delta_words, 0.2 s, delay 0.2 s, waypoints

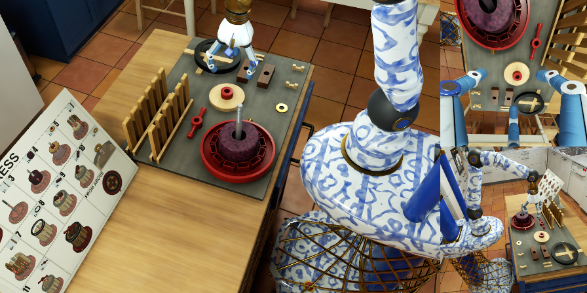R 33 724 847, -5 100 4, -75 -6 66, 91, tips 0 -58 146, 44 26 147, -44 26 147. Base. Camera 938, 0 79 62, 100 0 0

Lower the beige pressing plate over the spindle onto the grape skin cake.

R left 9 down 77 away 51 tipaway 0 close 28t500514500i488493500m512493500 B500500500
